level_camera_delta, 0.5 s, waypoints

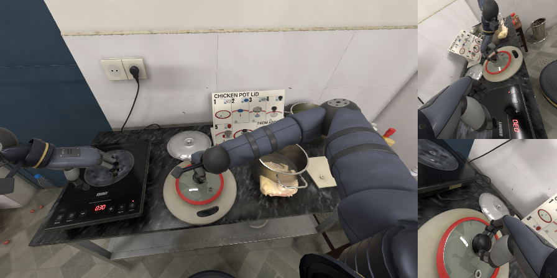R -36 505 347, -1 100 0, -38 0 92, 31, tips 15 24 124, 24 70 125, 6 70 125, -10 42 56, -22 42 51. L -320 404 255, 0 100 0, -84 0 -55, 60, tips 15 -10 125, 21 -84 125, 4 -84 125, -12 -85 122, -27 -87 109. Base. Head -18 43. Camera 578, 0 68 73, 100 0 0

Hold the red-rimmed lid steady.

R499502500499627499485t503521494i497488497m499490496r500501500l501499501 L500500500t500500500m500500500r500500500l500500500 B500500500
